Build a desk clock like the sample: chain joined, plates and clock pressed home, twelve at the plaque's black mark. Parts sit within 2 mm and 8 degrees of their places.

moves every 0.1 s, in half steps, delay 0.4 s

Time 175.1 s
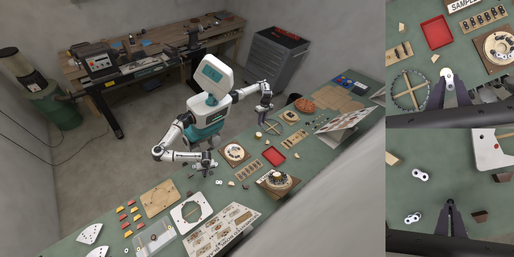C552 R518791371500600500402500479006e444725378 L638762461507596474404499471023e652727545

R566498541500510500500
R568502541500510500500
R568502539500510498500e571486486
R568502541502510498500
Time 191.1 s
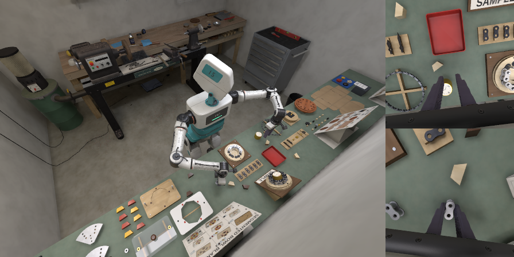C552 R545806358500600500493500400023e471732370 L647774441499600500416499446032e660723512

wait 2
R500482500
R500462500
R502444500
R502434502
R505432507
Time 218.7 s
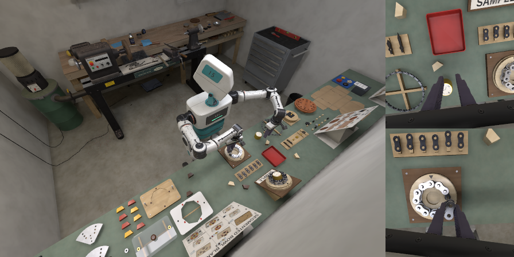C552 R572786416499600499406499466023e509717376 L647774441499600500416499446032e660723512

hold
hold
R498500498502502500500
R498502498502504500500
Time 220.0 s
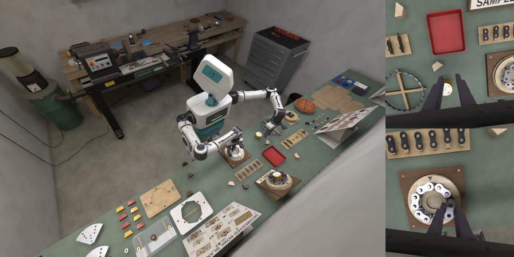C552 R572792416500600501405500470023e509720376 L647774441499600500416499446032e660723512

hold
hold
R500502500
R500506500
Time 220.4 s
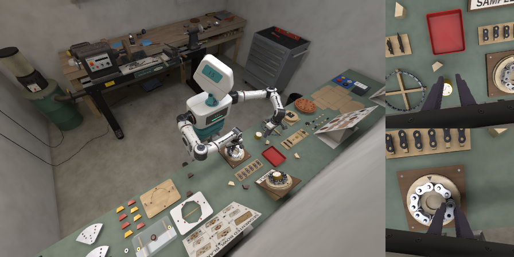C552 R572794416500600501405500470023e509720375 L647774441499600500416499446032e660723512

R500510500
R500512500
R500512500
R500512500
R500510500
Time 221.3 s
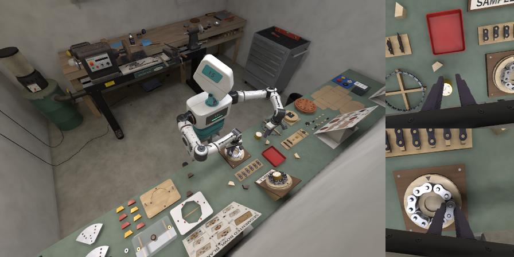C552 R572798416500600501405500470023e510723375 L647774441499600500416499446032e660723512

hold
hold
R500500500500500500514
R500500500500500500511
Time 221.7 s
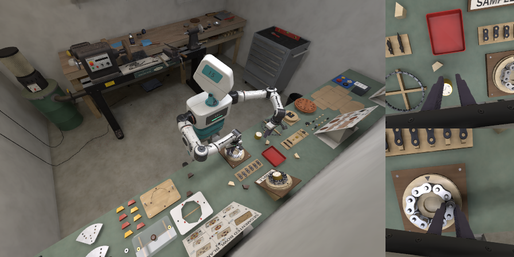C552 R572799416500600501405500470023e510723375 L647774441499600500416499446032e660723512

hold
hold
hold
hold
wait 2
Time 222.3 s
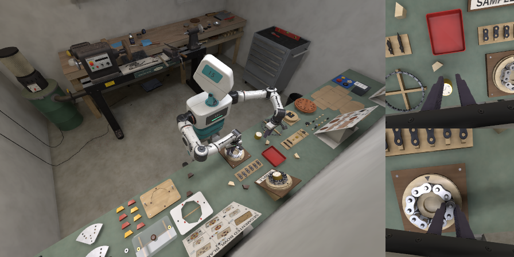C552 R572799416500600500405500470029e510723375 L647774441499600500416499446032e660723512

R500484500500500500496
R500466498
R501452494e496468503
R504446487500498500500
R510456472500494500500
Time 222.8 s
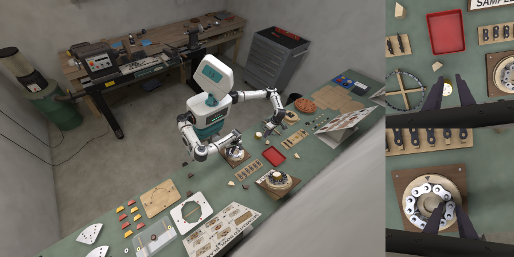C552 R572798416500600501405500470030e510723375 L647774441499600500416499446032e660723512

R514472456500492500500
R518486441500492500500
R520496430500490500500
R523504424500488500500
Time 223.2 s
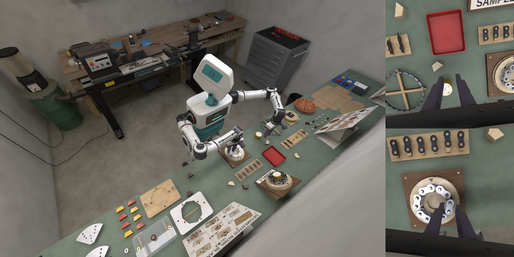C552 R573787413500600500405500468030e508717375 L647774441499600500416499446032e660723512

R525506422498488500500
R523506422498488500500
R523506424498488500500e508502503
R523506424498490500500
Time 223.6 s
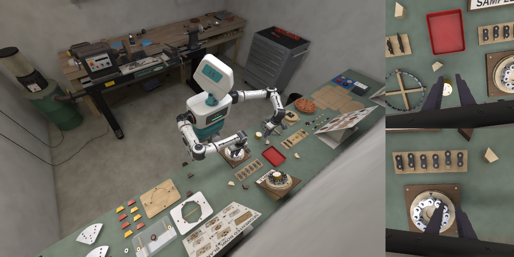C552 R577785400500600501408501462030e507718375 L647774441499600500416499446032e660723512

R524508426498490498500
R519520437498490498500
R515530451498492498500
R510540468
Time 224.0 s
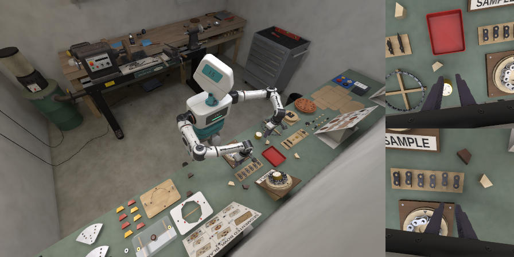C552 R583787381499600501412500453030e509720375 L647774441499600500416499446032e660722513

R504546483498498500500
R501542492
R502532498
R500516500
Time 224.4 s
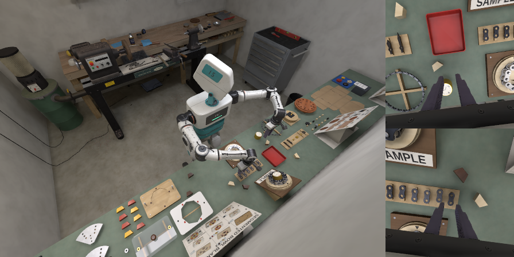C552 R586793370500600500415500448030e512724376 L647774441499600500416499446032e660722513

hold
hold
hold
R502504500502500498500
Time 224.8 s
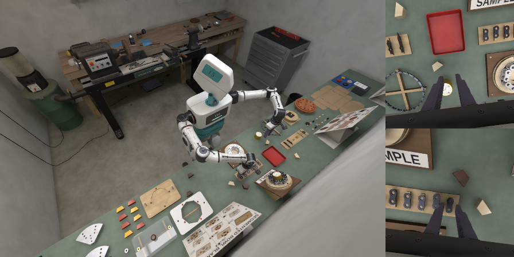C552 R586800369499600500415499448030e512728376 L647774441499600500416499446032e660722513

R502510498
R500512498
R500510500
R500510500
R500508500
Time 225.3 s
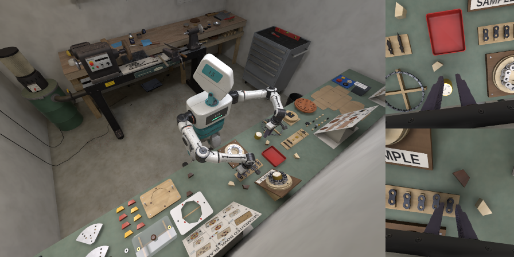C552 R586800369500600500415500448030e512728376 L647774441499600500416499446032e660722513

R500506500
hold
hold
hold
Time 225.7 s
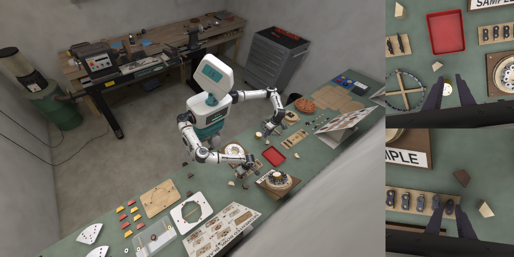C552 R586803369501600500415501448030e512730376 L647774441499600500416499446032e660722513

R500500500500498500470
hold
hold
hold
hold
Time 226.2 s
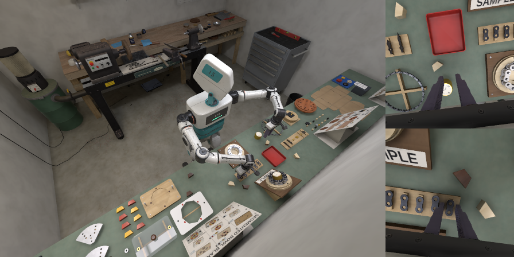C552 R586803369501600500415501447030e512730376 L647774441499600500416499446032e660722513

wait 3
R500498500e502492502 Le500500498
R500494500
R502488500
R500482500
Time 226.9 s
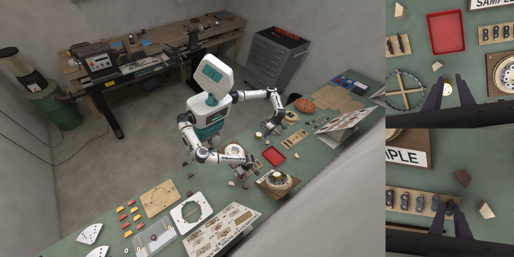C552 R586803369501600500415501447020e512730376 L647774441499600500416499446032e660722513

R500482500
R500484498
R500490498
R500496500
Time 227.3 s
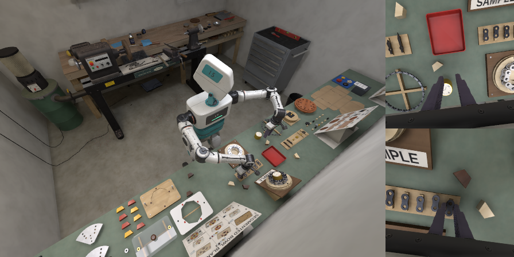C552 R587802369501600500415501447020e512728376 L647774441499600500416499446032e660723512

hold
hold
R500486500
R500470500
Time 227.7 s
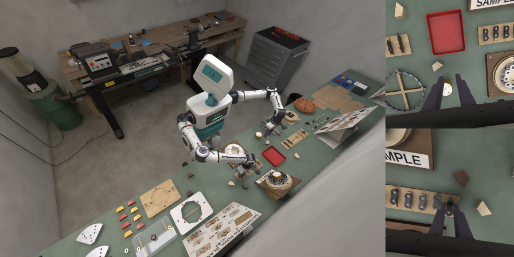C552 R587799369501600500415501447020e512727376 L647774441499600500416499446032e660723512

R501458504
R497454510
R493460523500496502500
R491470538500492502500
R489484550500490500500e485484496
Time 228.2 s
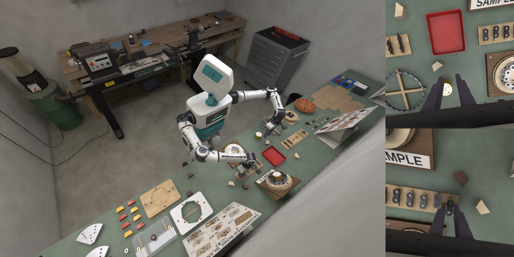C552 R587796369501600500415501447020e512726376 L647774441499600500416499446032e660723512

R484492559500490500500e485486496
R483498563502490500500e487492496
R483498563502488502500
R483496565500488502500
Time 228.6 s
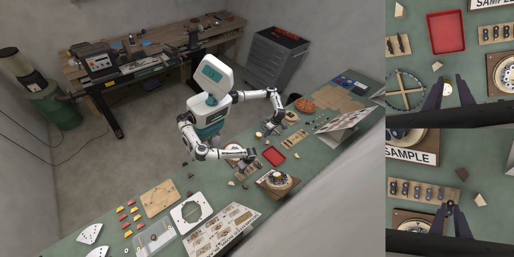C552 R585787375500600500417500444020e510721375 L647774441499600500416499446032e660722513

R483498565500488502500
R483498563502488500500
R483498563502488500500
R484502561500488500500
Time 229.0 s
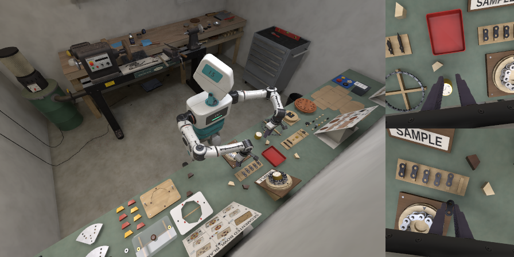C552 R581786389500600500423500437020e508719375 L647774441499600500416499446032e660722513

R488506554500490502500e509494505
R490516540500492502500
R491524523
R496524513502498500500
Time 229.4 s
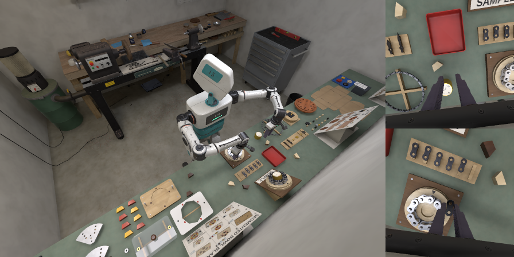C552 R578785403500600500429500430020e508719375 L647774441499600500416499446032e660722513

R499520506
R498512502
hold
hold
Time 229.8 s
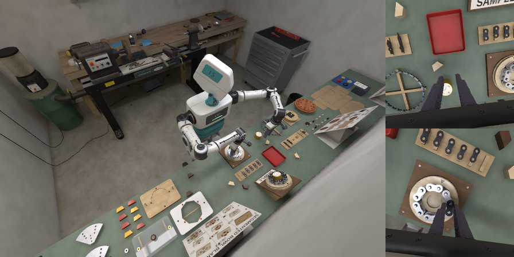C552 R576789410500600499432499427020e510719376 L647774441499600500416499446032e660723513

hold
R502500500
R504502499
hold
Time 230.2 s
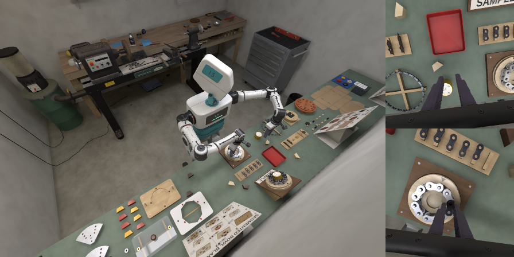C552 R575791411500600500432500426020e510721375 L647774441499600500416499446032e660723512

R502504500
R500504500
R500504500
R500506500
R500508500
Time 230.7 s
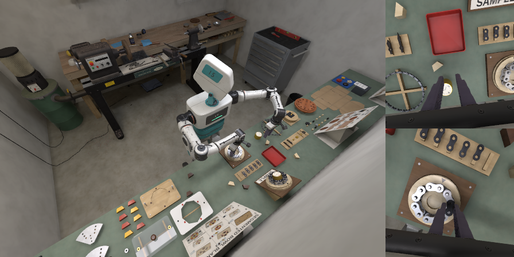C552 R576792411500600500432500426020e510721376 L647774441499600500416499446032e660723512

R500510500
R500512500
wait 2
R500508500
R500504500
R500502500
hold
R500504500
R500506500
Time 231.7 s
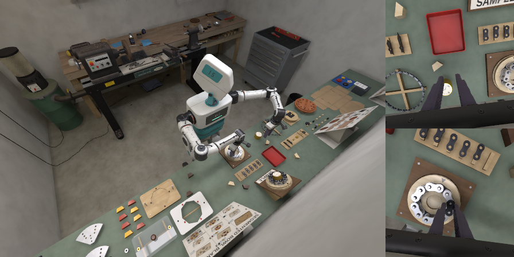C552 R576792411500600500432500426020e510722376 L647774441499600500416499446032e660723513

R500508500
R500510500
hold
R500504500
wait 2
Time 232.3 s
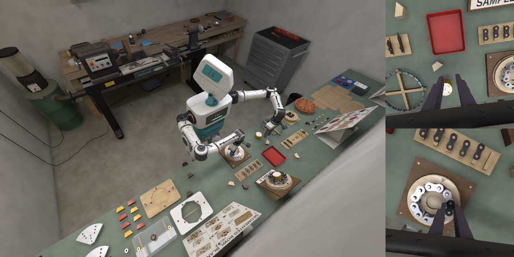C552 R576793411500600500432500426020e510722375 L647774441499600500416499446032e660723513

R500506500
R500508500
R500510500
R500512500
R500514500
R500516500
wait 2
R500512500
R502508500
R502504500
R502500500
hold
R500496500
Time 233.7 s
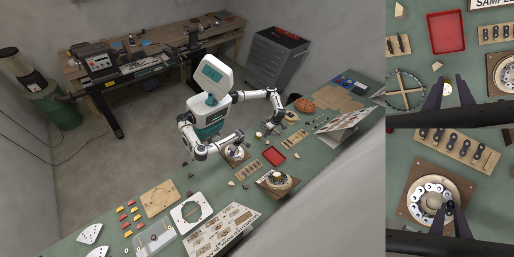C552 R576793411500600500432500426020e510722375 L647774441499600500416499446032e660723513

hold
R500496500
hold
hold
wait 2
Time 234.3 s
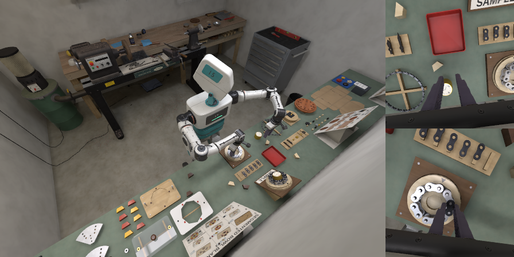C552 R576793411500600500432500426020e510722376 L647774441499600500416499446032e660723512

R500502500
hold
R500502500
R500502500
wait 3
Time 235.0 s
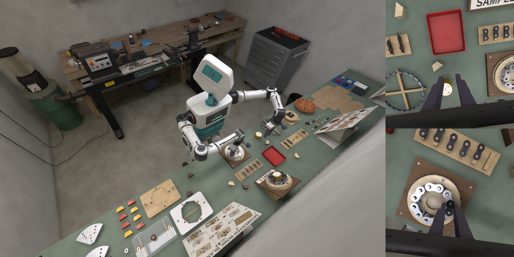C552 R576793411500600500432500426020e510722375 L647774441499600500416499446032e660723512

R500500500502500500514
R500500500502500500506
hold
hold
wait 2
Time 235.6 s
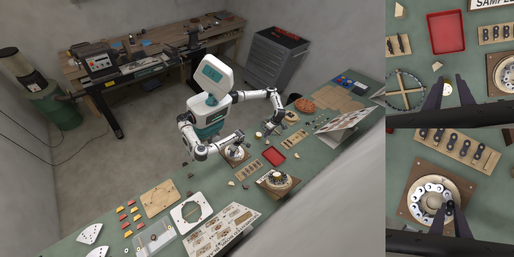C552 R576793411500600501432501426020e510722375 L647774441499600500416499446032e660723512

hold
hold
hold
hold
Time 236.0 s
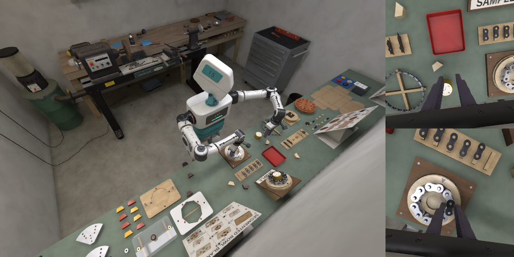C552 R576793411500600501432501426026e510722375 L647774441499600500416499446032e660723512

R500498500498500500500
R500496500
R500494500
R500494500
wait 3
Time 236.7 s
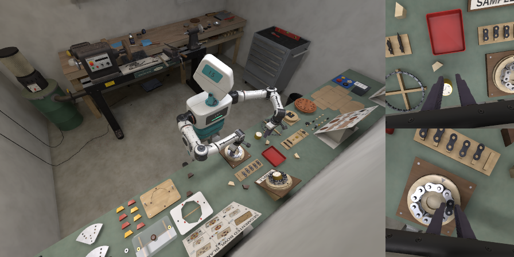C552 R576792411500600500432500426026e510722376 L647774441499600500416499446032e660723512

R500500500500500498485
hold
hold
hold
hold
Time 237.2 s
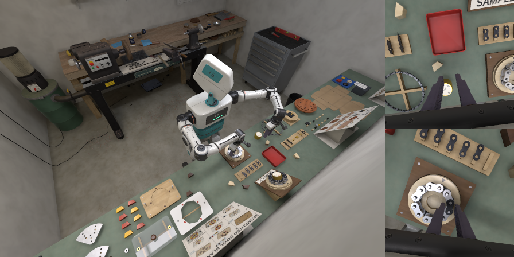C552 R576792411500600500432500426026e510722376 L647774441499600500416499446032e660723512

hold
hold
hold
R500502500500498502500
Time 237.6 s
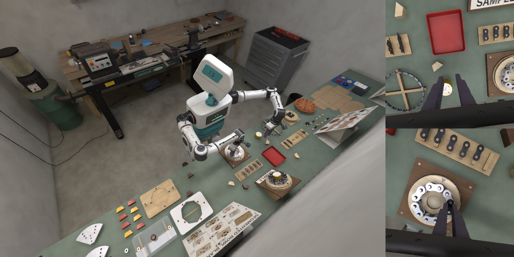C552 R576792411501600500432500426011e510722375 L647774441499600500416499446032e660723512

R500504502
R498506502
R498506500
hold
R500508500
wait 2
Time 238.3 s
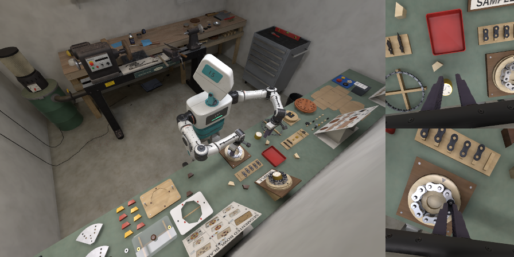C552 R576792411500600500433500426011e510722375 L647774441499600500416499446032e660723512

R500510500
R500514500
R500516500
R500518500
hold
hold
R500520500
R500522500
R500524500
hold
R500526500
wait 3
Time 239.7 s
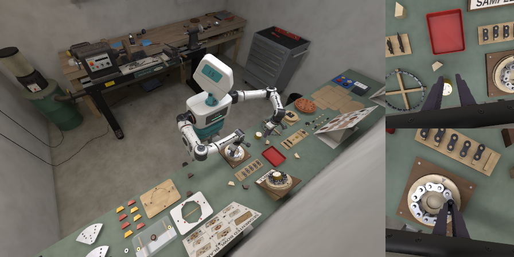C552 R576793411500600500433500426011e510722375 L647773441499600500416499446032e660723513

R500530500
hold
R500532500
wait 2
R498526500
R498520500
R498512500
R498506500e500496500
R498502500e498492500
R500498500
hold
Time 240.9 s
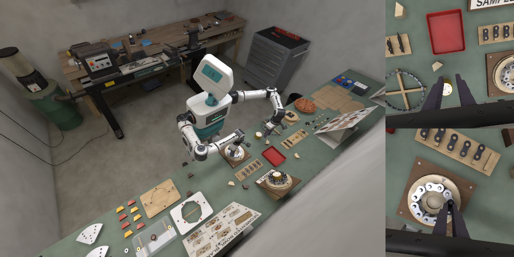C552 R576793411500600500433500426011e510722375 L647774441499600500416499446032e660723513

hold
hold
hold
R500500500500500500516
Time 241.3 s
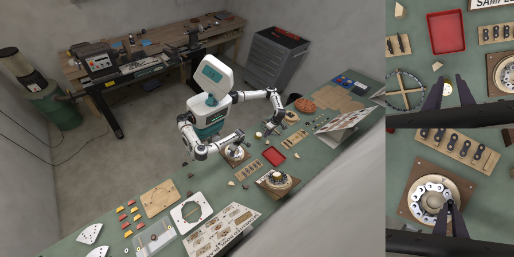C552 R576792411500600500433500426011e510721376 L647774441499600500416499446032e660723512

hold
hold
hold
hold
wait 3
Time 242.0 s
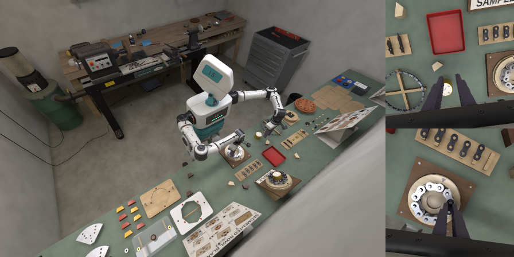C552 R576792411500600500433500426023e510721376 L647774441499600500416499446032e660723512

R500504500
R500508500
hold
R500504500
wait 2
